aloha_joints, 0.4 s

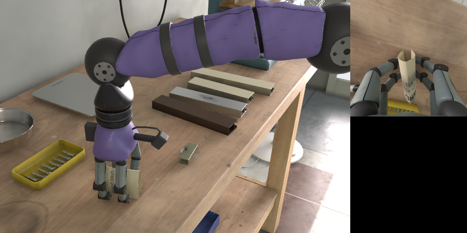R joints 62 72 -2 34 2 75 -82, 374 -616 895, 0 0 -100, 95 32 0, 18, tips 18 -18 147, 18 15 146, -18 16 146, -18 -16 146. Torso joints 569. Camera 814 -235 1390, -74 -44 -51, -52 85 1
[1.088, 1.256, -0.040, 0.585, 0.037, 1.302, -1.438, 0.14, 0.018, -0.018, 0.147, 0.018, 0.015, 0.146, -0.018, 0.016, 0.146, -0.018, -0.016, 0.146, 0.569]

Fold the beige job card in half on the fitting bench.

[1.088, 1.258, -0.039, 0.587, 0.039, 1.298, -1.438, 0.00, 0.018, -0.010, 0.144, 0.018, -0.001, 0.141, -0.018, 0.000, 0.141, -0.018, 0.000, 0.141, 0.569]
